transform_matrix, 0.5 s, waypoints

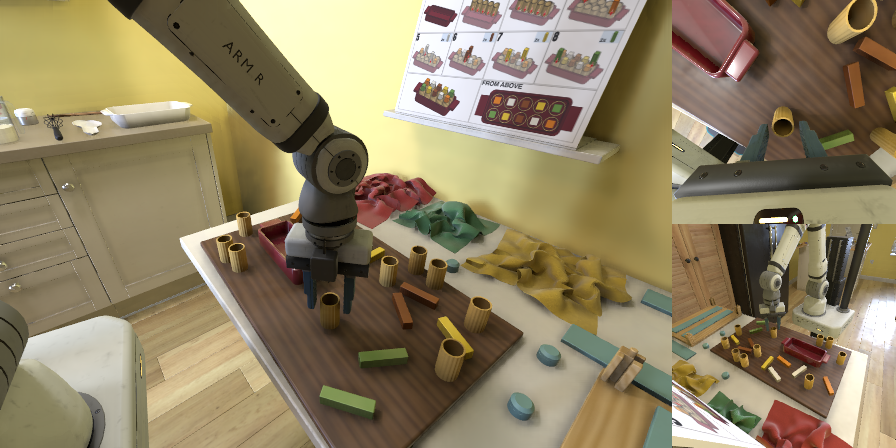R 451 -12 66, 0 0 -100, 77 -64 0, 44. Camera 285 -316 404, 43 75 -51, 87 -49 1
matrix: 0.642 0.767 0.003 0.451 0.767 -0.642 0.004 -0.012 0.005 0.000 -1.000 0.066; gripper: 0.044

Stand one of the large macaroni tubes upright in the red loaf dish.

matrix: 0.642 0.767 0.004 0.451 0.767 -0.642 0.004 -0.012 0.005 0.001 -1.000 0.067; gripper: 0.027
